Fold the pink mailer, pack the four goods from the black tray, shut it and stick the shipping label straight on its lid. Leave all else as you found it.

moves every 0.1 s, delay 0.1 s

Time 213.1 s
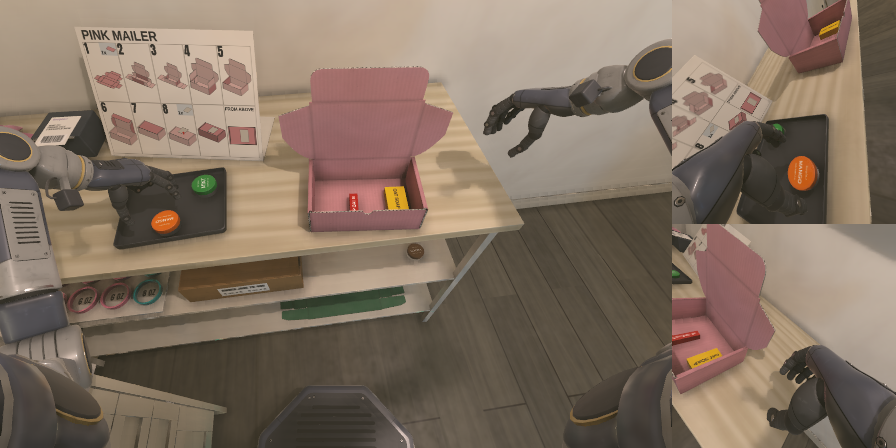C555 R580599375479598499455491589051t515514624i521580625m504580625r487581622l472583609e614570279 L399623351500600500432500427086t515504624i523403626m506403626r490459566l479461560e398608270 E500555

hold
L501500499
hold
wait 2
L499511499t500499500
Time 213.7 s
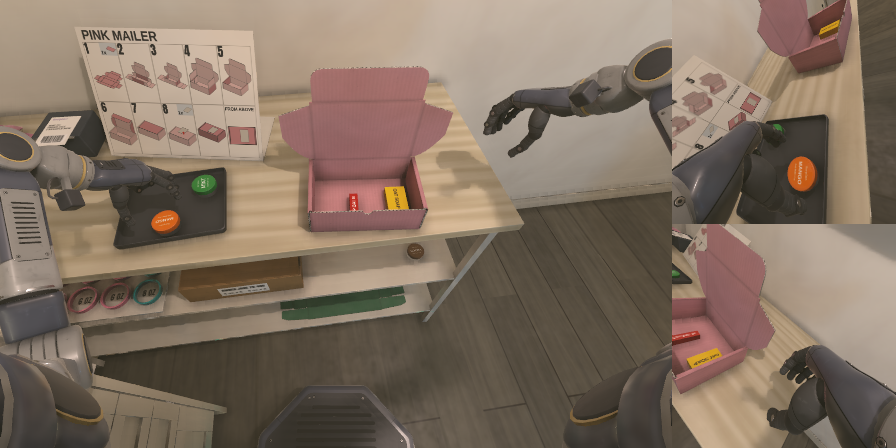C555 R580599375479598499455491589051t515514624i521580625m504580625r487581622l472583609e614570279 L400623351500600500432500427086t515504624i523403626m506403626r490459566l479461560e398608270 E500555

L499522498t500493501i500503500m500503500r500500499l500500499
L499526498t500497500i500502500r500501500
L499523498t500495501
L500520499t500487501i500506501m500507500r500500498l500499498
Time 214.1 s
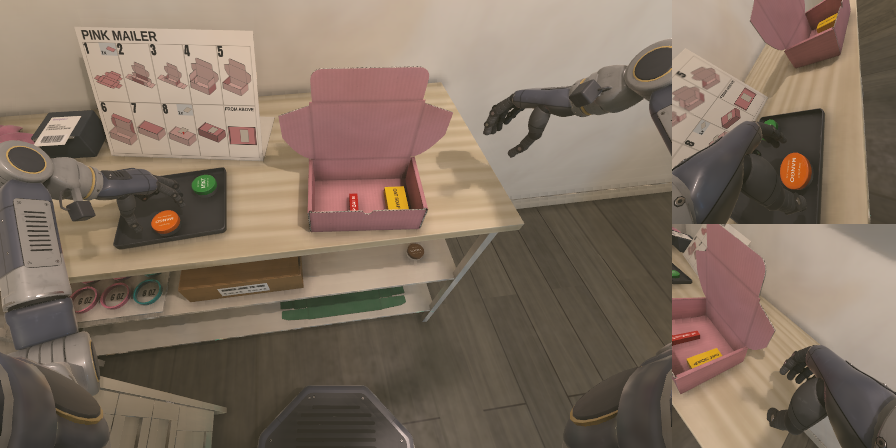C555 R580599375479598499455491589051t515514624i521580625m504580625r487581622l472583609e614570279 L400631351500600500432500427080t515500625i523405626m506405626r490459566l479461559e401611268 E500555

L500517499501499500500t500499500i500501500m500501500r499500500l501500500
L500510499t500492500i500504501m500505500r500499498l501500499
L500503499500500500500t500507499i500498499m500498500r500500501l500500501
Lm500498500l500500501
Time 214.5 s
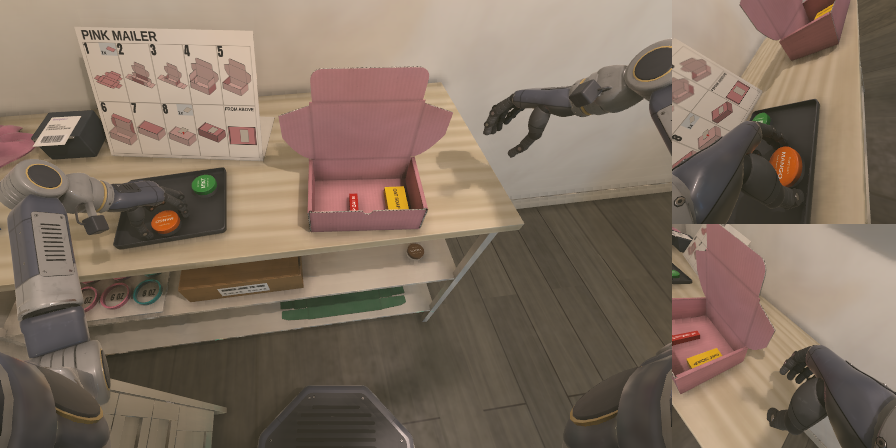C555 R580599375479598499455491589051t515514624i521580625m504580625r487581622l472583609e614570279 L399638351500600501432501426071t515494625i523408626m506408626r490460565l479461558e403613266 E500555

L500499499t500507499
Lt500499499i500502500m500505500
Li500505500m500505500
Lt500496500
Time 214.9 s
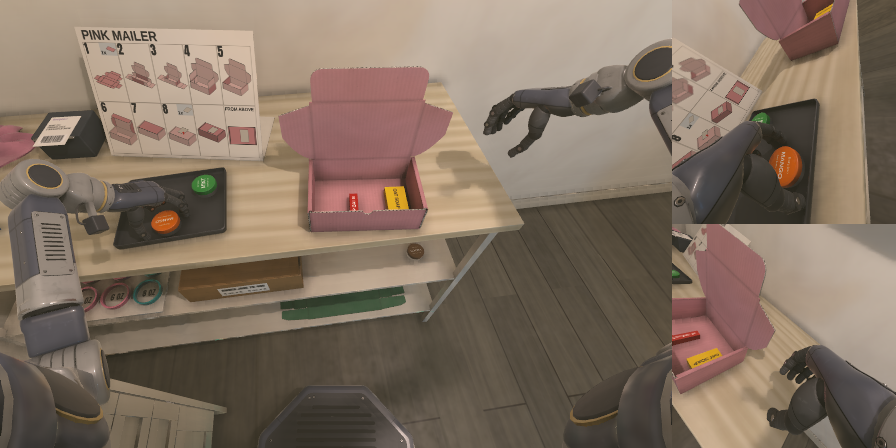C555 R580599375479598499455491589051t515514624i521580625m504580625r487581622l472583609e614570279 L399638351500600500432500427076t515499625i523407625m506408626r490460566l479461559e403613266 E500555

Lt500495500i500504500m500505500
Lt500495500i500505500m500505500
Li500505500m500505500
Lt500496500i500505500m500505500
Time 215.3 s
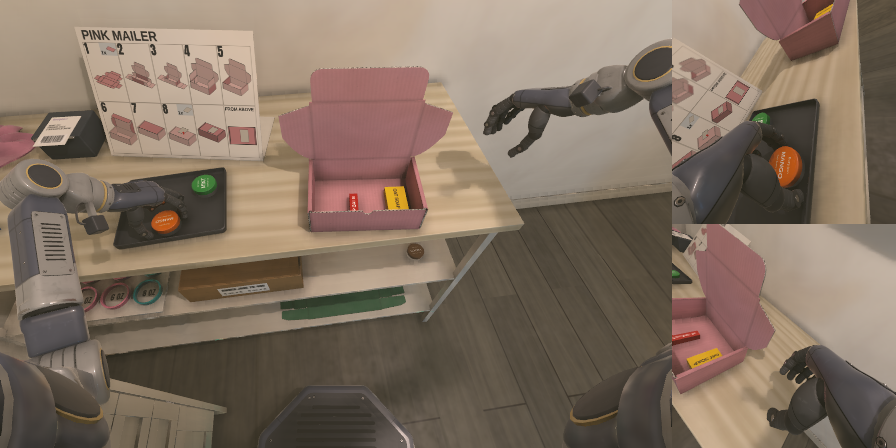C555 R580599375479598499455491589051t515514624i521580625m504580625r487581622l472583609e614570279 L399638351500600500432500427064t515493624i523413625m506415626r490460566l479461559e403613266 E500555

Lt500495500i500505500m500505500
Li500505500m500505500
Lt500501500i500505500m500502500
Li500505500m500500499
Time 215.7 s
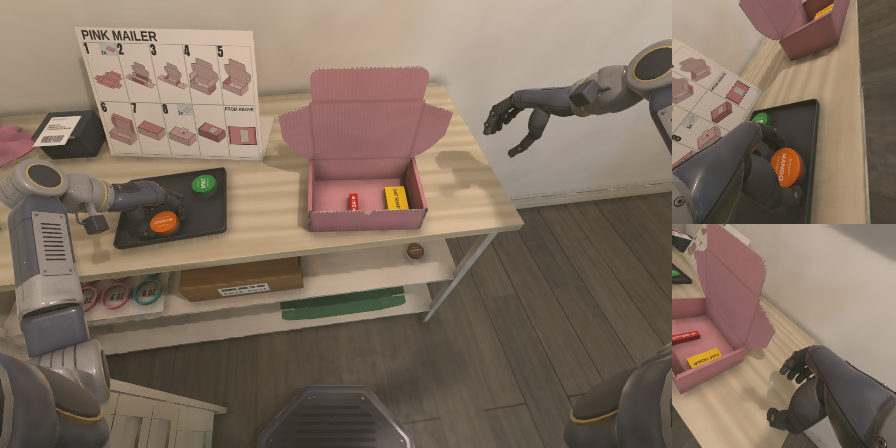C555 R580599375479598499455491589051t515514624i521580625m504580625r487581622l472583609e614570279 L399638351500600500432500427054t515489624i523420625m506419626r490460566l479461559e403613266 E500555

Li500505500
Lt500493500i500501500m500503499
Lt501483499i500504500m500508499r500500498l500500498
Lt501474497i499508499m500512498r500500497
Lt501475496i499510498l501500497
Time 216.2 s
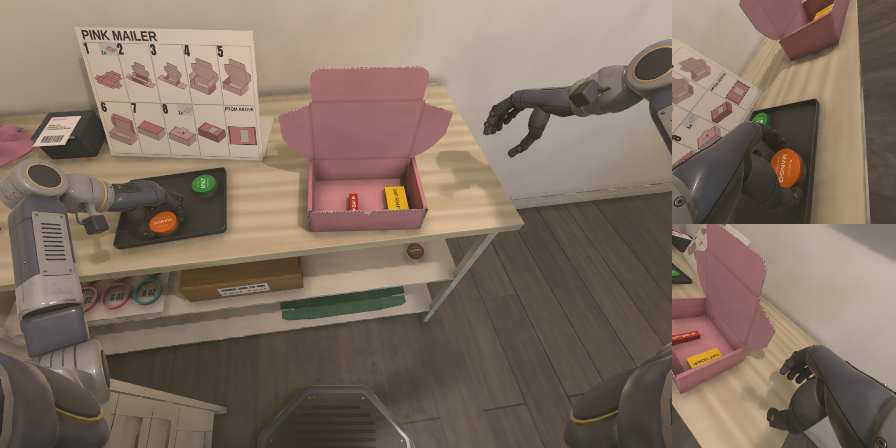C555 R580599375479598499455491589051t515514624i521580625m504580625r487581622l472583609e614570279 L399638351500600500432500427052t515489624i524422626m506421625r490460566l479461559e403613266 E500555

L500498499t501475496i499512498m500513497r500500497
L501493499m500514497r500500497l501499498
L501484499i499512498l501499498
L501473499r500500497l500500498
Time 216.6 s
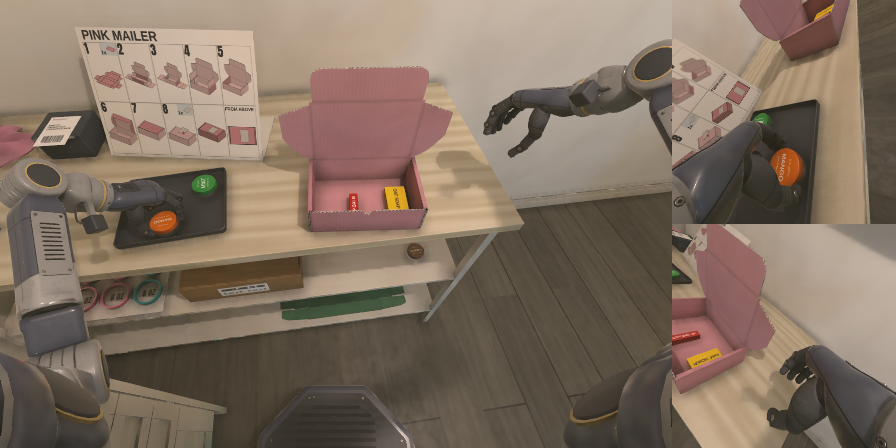C555 R580599375479598499455491589051t515514624i521580625m504580625r487581622l472583609e614570279 L400637351500600500432500426050t515487625i524423625m506421625r490460562l479461556e403613266 E500555

L500467499m500513497l500500498
L500477499
Lr500499497l500499498
hold
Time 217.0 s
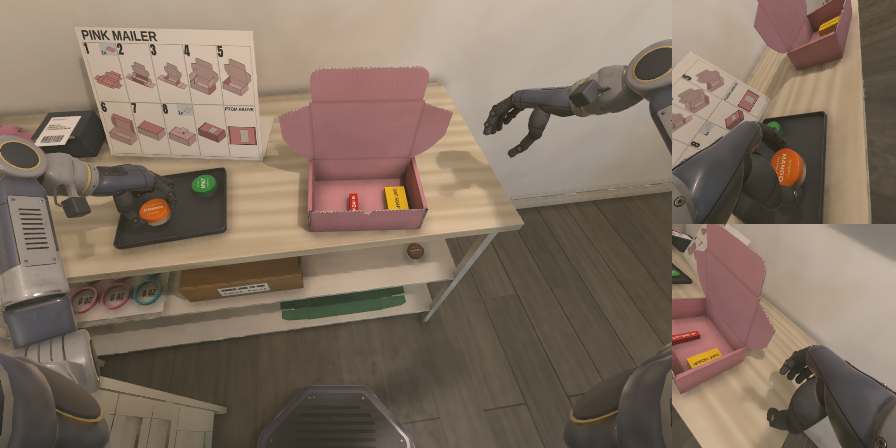C555 R580599375479598499455491589051t515514624i521580625m504580625r487581622l472583609e614570279 L400626351500600501432500427050t515487625i524423625m506421625r490460559l479460553e400610269 E500555

hold
Lt502476495r499499499l500499499
L503498499500499500500
L522494502500496500500e505503499
L542489504500493500500r500498499e511507501
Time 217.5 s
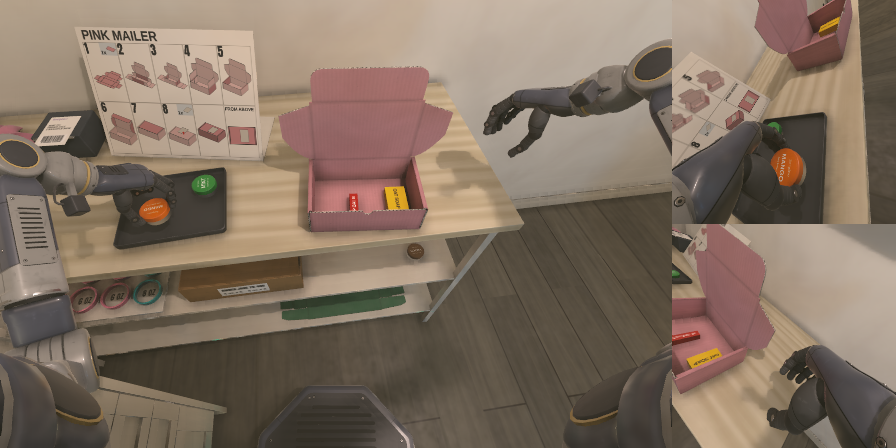C555 R580599375479598499455491589051t515514624i521580625m504580625r487581622l472583609e614570279 L400626351500600500433500426050t515487624i524423625m506421625r490459557l478459552e400610269 E500555

L552487505500491500500e515509504
L554486506500490500500e515507508
L554487506500490500500e513504511
L553488506500490500500
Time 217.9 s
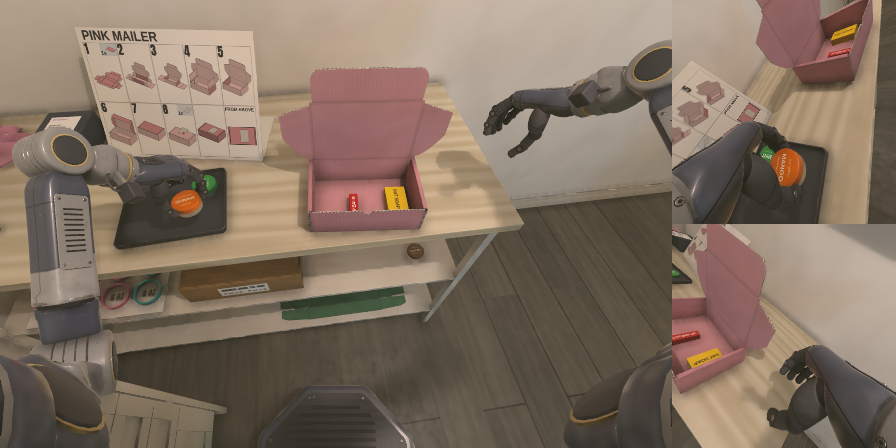C555 R580599375479598499455491589051t515514624i521580625m504580625r487581622l472583609e614570279 L421621353500600500443500418050t516487624i524423625m506421625r490457556l478458551e406613271 E500555

L552488505501491499500
L553488505501491499500
L554488504500490500500
L554489504500490500500
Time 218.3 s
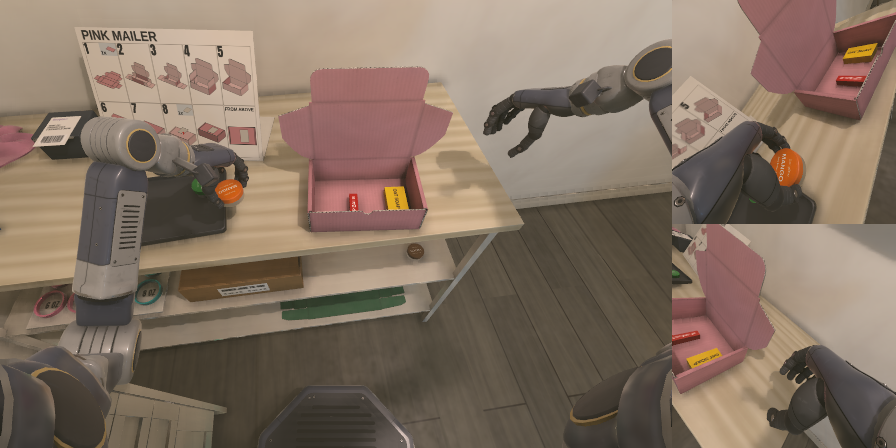C555 R580599375479598499455491589051t515514624i521580625m504580625r487581622l472583609e614570279 L444616356500600501455501411050t516487624i524423625m506421625r490457556l478458551e412613277 E500555

L554491506500491500500
L553493508500491500500e518487529
L553496507501491499500e521487527
L553499505501492499500
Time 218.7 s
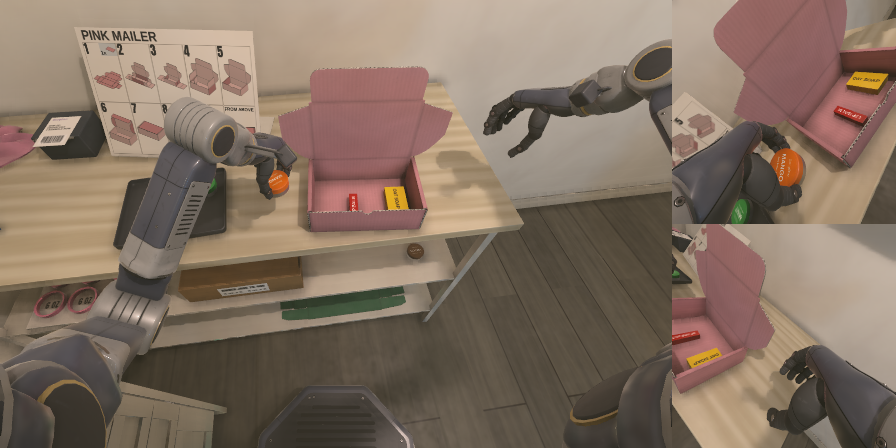C555 R580599375479598499455491589051t515514624i521580625m504580625r487581622l472583609e614570278 L468612359499600500468500405050t516487624i524423625m506421625r490457556l478458551e419609289 E500555

L553501503500492500500
L552500503500492500500
L553500505501492499500
L553501506501492499500
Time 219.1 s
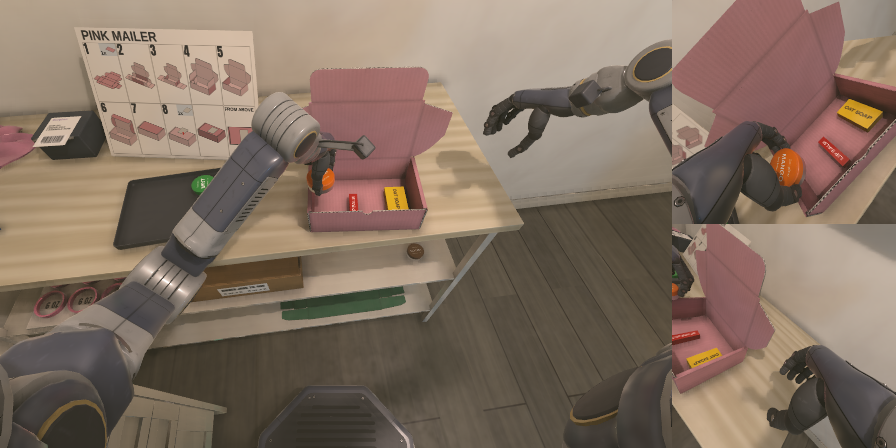C555 R580599375479598499455491589051t515514624i521580625m504580625r487581622l472583609e614570278 L492612361499600500480500402050t516487624i524423625m506421625r490457556l478458551e432604299 E500555

L552504505500492500500e538482516
L548510505500493500500e536484511
L529526507501496499500e521498500
L509541508501498499500e504510492
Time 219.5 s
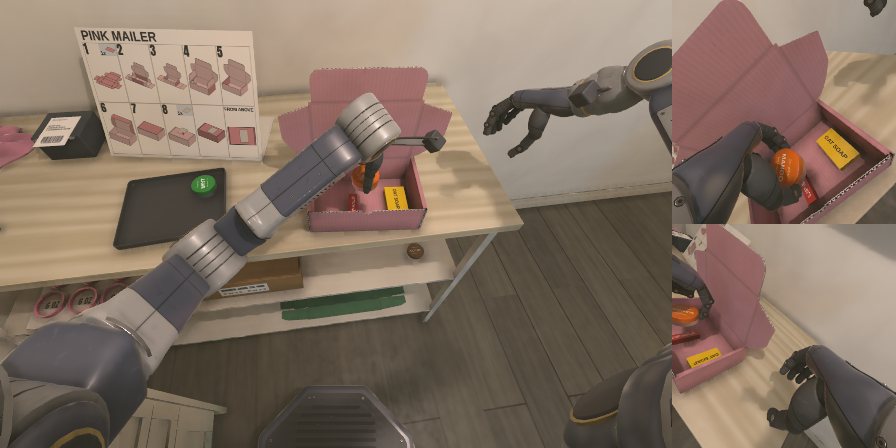C555 R580599374479598499455491589051t515514624i521580625m504580625r487581622l472583609e613570278 L514615364499600500492500400050t516487624i524423625m506421625r490457556l478458551e449597306 E500555

L498544505
L496539500
L497530498t503476496
L499520498
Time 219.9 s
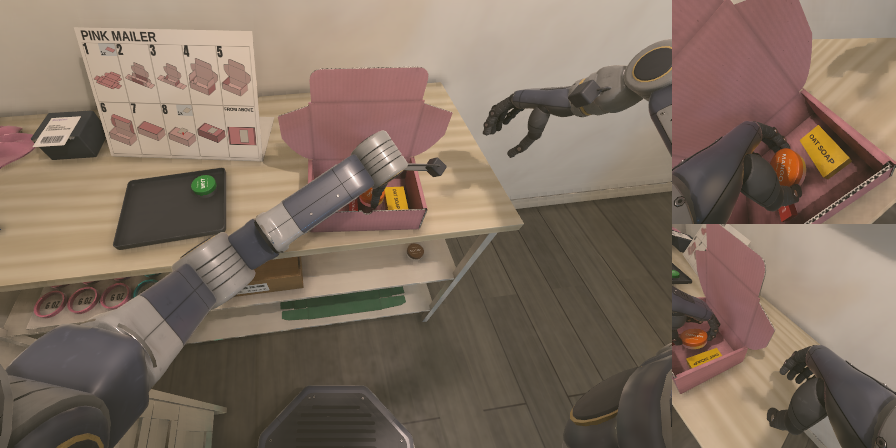C555 R580599374479598499455491589051t515514624i521580625m504580625r487581622l472583609e614570278 L517632367500600501494501400050t516487624i524423625m506421625r490457556l478458551e450602302 E500555

L499510499
hold
hold
hold
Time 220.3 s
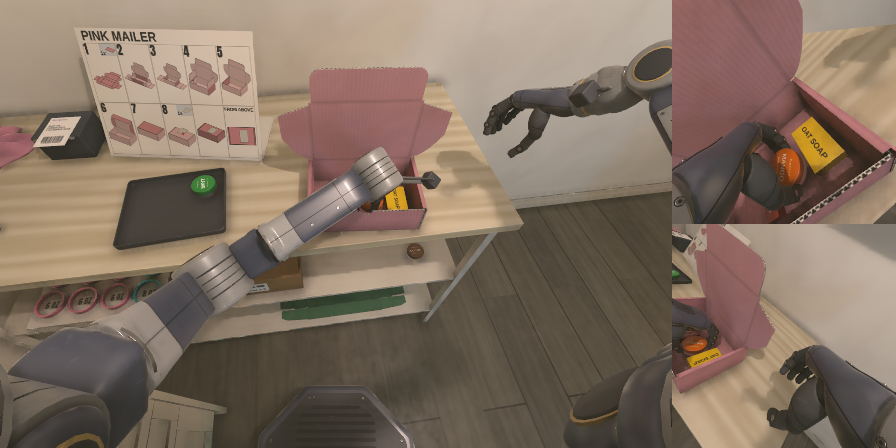C555 R580599375479598499455491589051t515514624i521580625m504580625r487581622l472583609e613570278 L517638367500600501494501400050t517487624i524423625m506421625r490457556l478458551e449604300 E500555

hold
Lt500476496
L498499498
hold
hold
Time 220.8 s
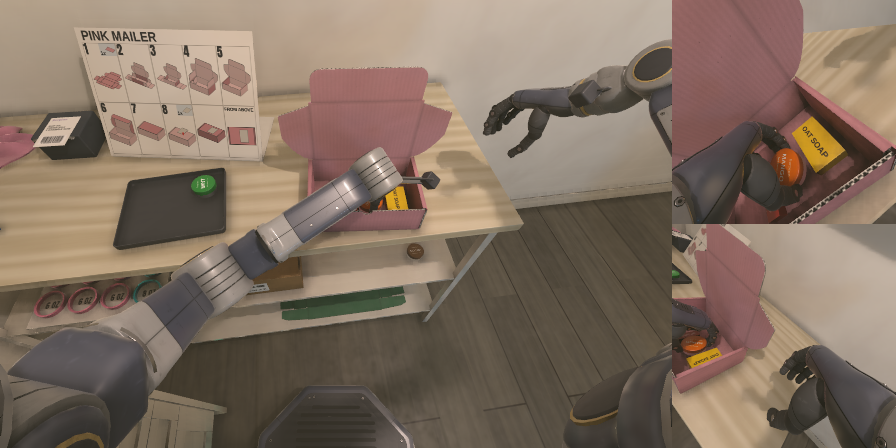C555 R580599375479598499455491589051t515514624i521580625m504580625r487581622l472583609e613570278 L517638367500600501494501400050t517487624i524423625m506421625r490457556l478458551e449604300 E500555

hold
Lt500488499i499506500m500507499
Lt501500500i500500501m500501500
Lt500501500i500498500m500498500
Lt500502500i500497500m500497500
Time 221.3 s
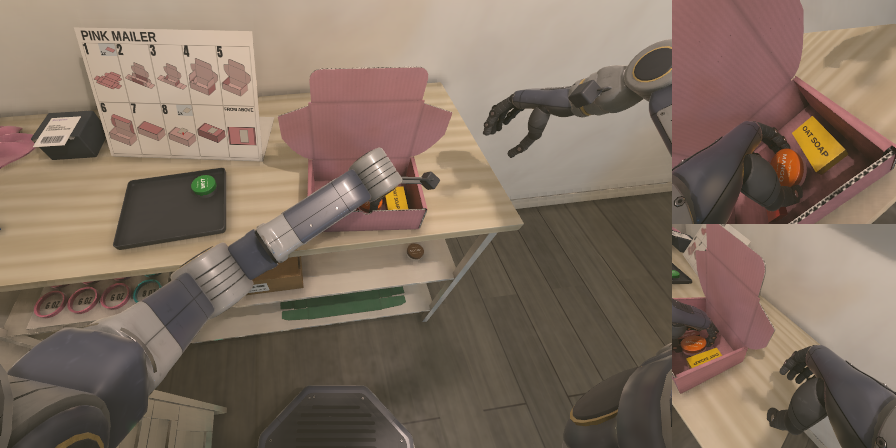C555 R580599375479598499455491589051t515514624i521580625m504580625r487581622l472583609e613570278 L517638367500600501494501400052t517489625i524422626m506421626r490457556l478458551e449605300 E500555

Lt500503500i500496499m500496500
Lt499507500i500491500m500493500r500501502l500501502
Li500491500m500493500r500503503l500501504
Lt499504500r500501505l500501503
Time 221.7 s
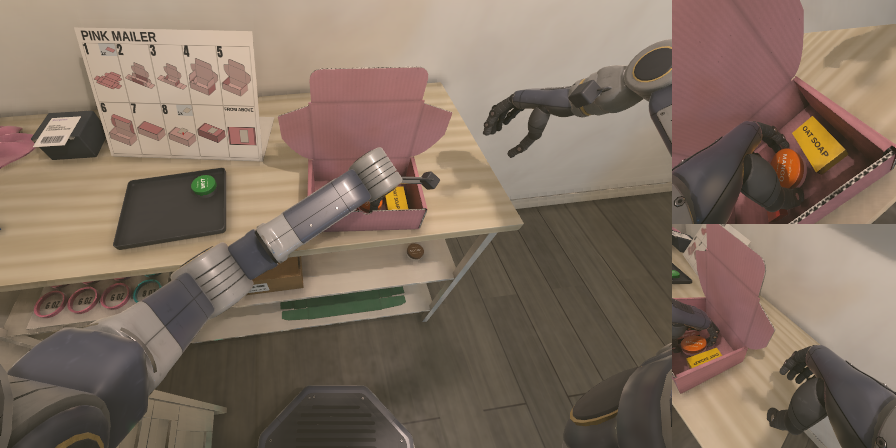C555 R580599375479598499455491589051t515514624i521580625m504580625r487581622l472583609e613570278 L517638367500600501494501400063t516494625i524416626m506415626r490457557l478459552e449605300 E500555

Lt499501500r500501503l501501505
Lr500499505
Lt499499500r500501505l501501504
Lr500501505
